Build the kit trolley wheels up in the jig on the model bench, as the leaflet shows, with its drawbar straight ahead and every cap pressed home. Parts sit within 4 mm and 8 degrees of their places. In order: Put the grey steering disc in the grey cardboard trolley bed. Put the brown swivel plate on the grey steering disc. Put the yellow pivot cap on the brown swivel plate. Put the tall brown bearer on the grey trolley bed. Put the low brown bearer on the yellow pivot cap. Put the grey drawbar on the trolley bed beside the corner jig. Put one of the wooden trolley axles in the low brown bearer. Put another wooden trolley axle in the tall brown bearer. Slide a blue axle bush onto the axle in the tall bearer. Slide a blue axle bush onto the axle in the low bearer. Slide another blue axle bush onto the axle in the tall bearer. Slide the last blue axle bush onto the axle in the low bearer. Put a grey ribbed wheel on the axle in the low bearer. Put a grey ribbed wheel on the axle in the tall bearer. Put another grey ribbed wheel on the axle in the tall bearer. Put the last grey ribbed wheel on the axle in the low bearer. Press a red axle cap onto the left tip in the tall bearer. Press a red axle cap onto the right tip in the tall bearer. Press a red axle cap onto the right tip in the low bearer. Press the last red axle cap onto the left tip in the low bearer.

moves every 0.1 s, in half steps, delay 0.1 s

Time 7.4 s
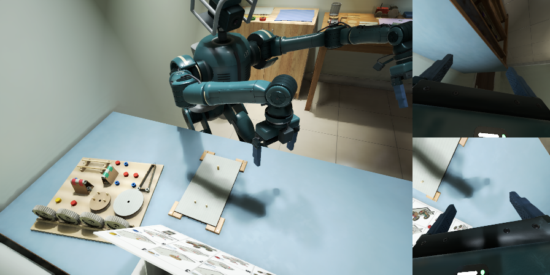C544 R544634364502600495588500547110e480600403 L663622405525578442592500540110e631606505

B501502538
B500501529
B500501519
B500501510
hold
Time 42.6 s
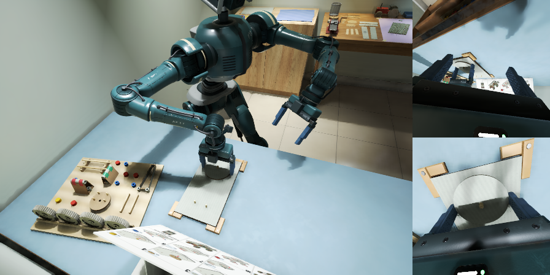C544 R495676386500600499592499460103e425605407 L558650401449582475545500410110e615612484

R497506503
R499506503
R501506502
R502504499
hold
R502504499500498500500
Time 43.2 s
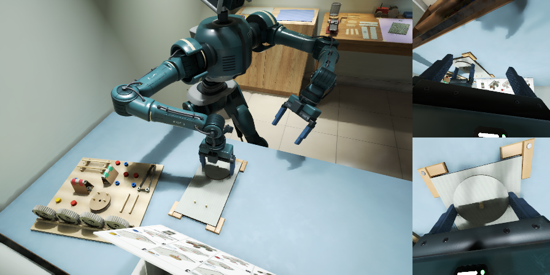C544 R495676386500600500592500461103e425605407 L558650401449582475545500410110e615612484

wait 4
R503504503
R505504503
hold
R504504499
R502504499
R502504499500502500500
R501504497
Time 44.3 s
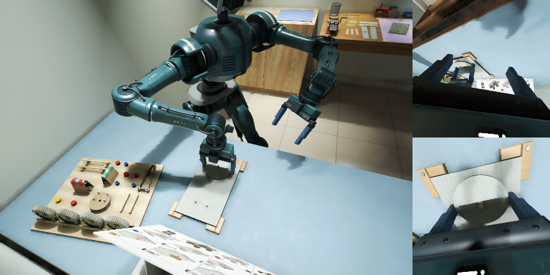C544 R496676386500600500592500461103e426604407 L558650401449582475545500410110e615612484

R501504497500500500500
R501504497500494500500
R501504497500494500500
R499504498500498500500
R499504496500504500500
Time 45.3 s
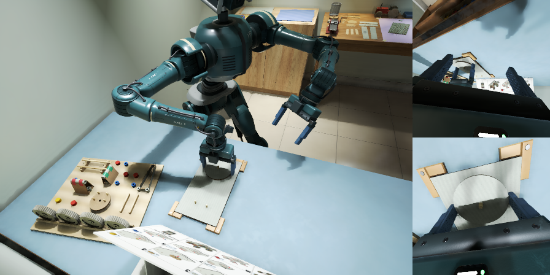C544 R496676386500600500592500462103e426605407 L558650401449582475545500410110e615612484

R501504502500500500500
R501504504500506500500
hold
R501504502500500500500
R503504501500494500500
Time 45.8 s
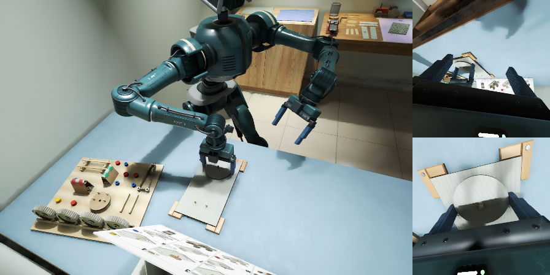C544 R496677386500600500592500460103e426605407 L558650401449582475545500410110e615612484

R503504501500492500500
R502504499
R502504499500502500500
R502504499500508500500
R501504497
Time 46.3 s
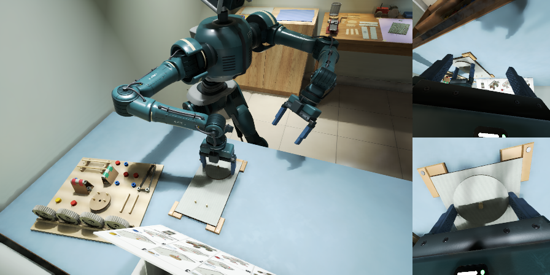C544 R496676386500600500592500461103e426605406 L558650401449582475545500410110e615612484

R501502496
R499504496500500500500
R498504494
R499504496500498500500
hold
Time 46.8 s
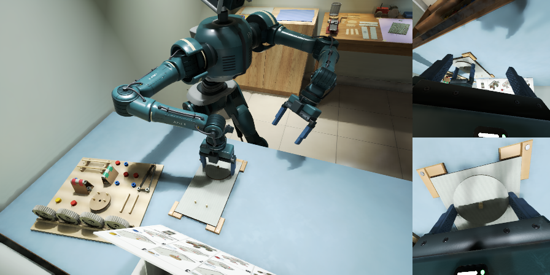C544 R496677386500600500592500461103e426605407 L558650401449582475545500410110e615612484

hold
R500500500500500500500
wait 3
R500500500500500500514
hold
hold
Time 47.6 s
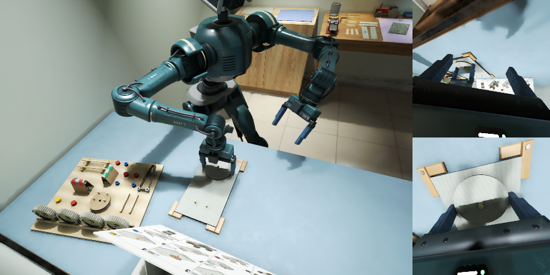C544 R496676386500600500592500461110e426605407 L558650401449582475545500410110e615612484

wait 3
R502486499
R501466497
R499444498
R491432499500498500500
R466444492
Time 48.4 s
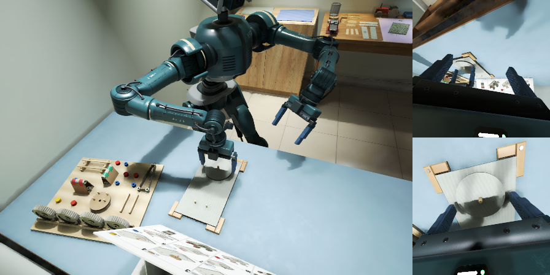C544 R496668386500600500592500461110e424603408 L558650401449582475545500410110e615612484

R438464484500496500496
R415482477501494502500
R405490474501494502500
R403494472500494500500
R403494472500494500496
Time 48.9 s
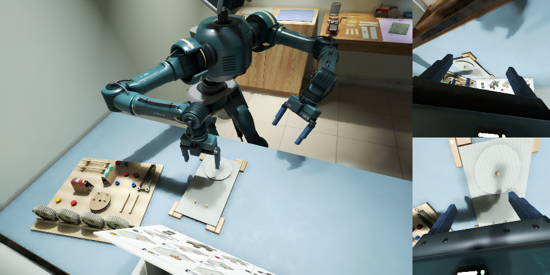C544 R477660380500600500594500465106e411608420 L558650401449582475545500410110e615612484

R401494473501494502500
R401494473499494503500
R403496472498494501500e475524540
R401496473500494500495
R403494472501494502500
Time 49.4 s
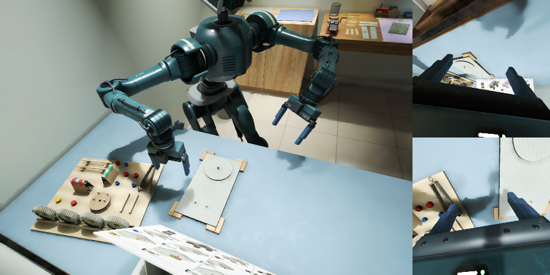C544 R451659373500600500596500471098e403613432 L558650401449582475545500410110e615613484

R403494472501494502500
R403494472e492510520
R401494473498496501496
R402496475498494501500
R402496475501494502500
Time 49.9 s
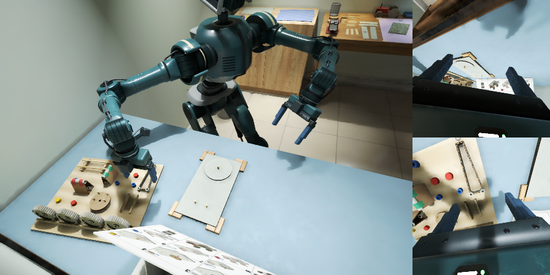C544 R425657366500600500597500476093e400615436 L558650401449582475545500410110e615612484

R403494472501494502500
R403498472499494503497
R410516476499494503507
R424534480
R442550483
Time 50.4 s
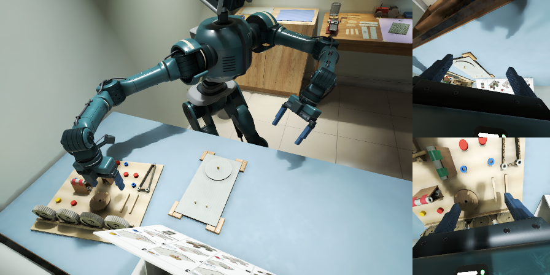C544 R400659359500600500598500481090e402613433 L558650401449582475545500410110e615612484

R458554486e507504489
R472546490
R481532493
hold
R497504499
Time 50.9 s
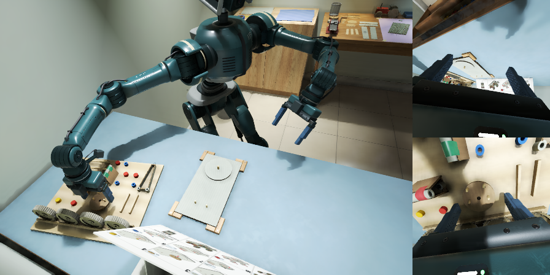C544 R391670357499600500598501481090e403613431 L558650401449582475545500411110e615613484

R500500500
hold
R500502500
R500510500
R499520503
R497524503
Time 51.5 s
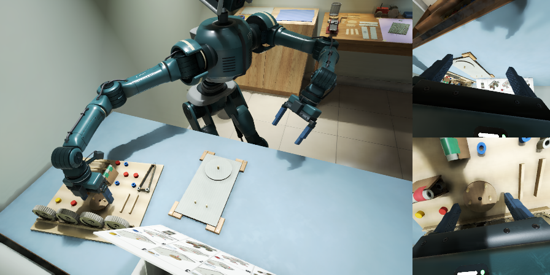C544 R391671357499600500598501481090e403613431 L558650401449582475545500410110e615613484

R497522503
R498514501
R500506500
hold
hold
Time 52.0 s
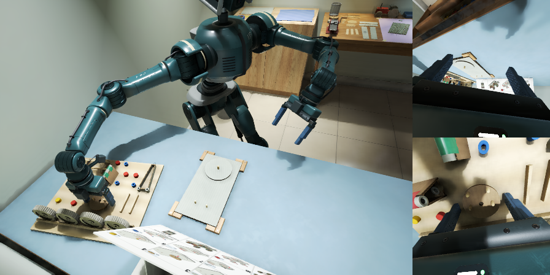C544 R390675357499600500598501481090e403613431 L558650401449582475545500410110e615613484

R500500500500500500494
hold
hold
R500500500500500500494
hold
R500500500500500500494
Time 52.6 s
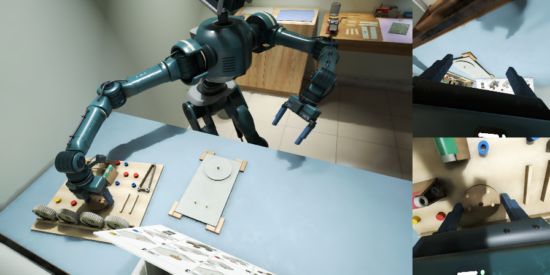C544 R390675357499600500598501481078e403613431 L558650401449582475545500410110e615613484

hold
R500500500500500500494
hold
hold
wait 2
R500484500
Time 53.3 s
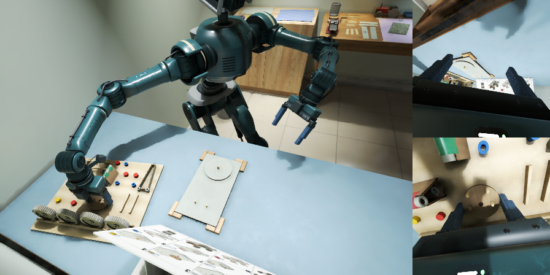C544 R390675357499600500598501481071e403613431 L558650401449582475545500410110e615613484

R500466500
R504448501
R511440503
R534450508500502500500
R558468517500504500500
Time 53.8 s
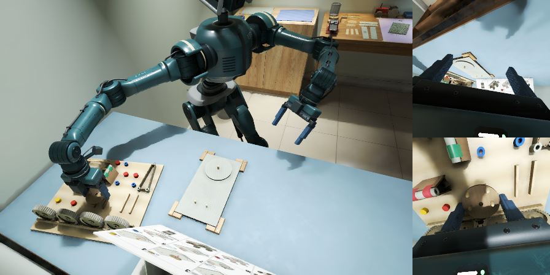C544 R393663358499600499598501480071e402613433 L558650401449582475545500410110e615613484

R576486522502504499500
R587496522501506497500e492512515
R591500521501506497500
R590500524500506500500
R590500526499506498500
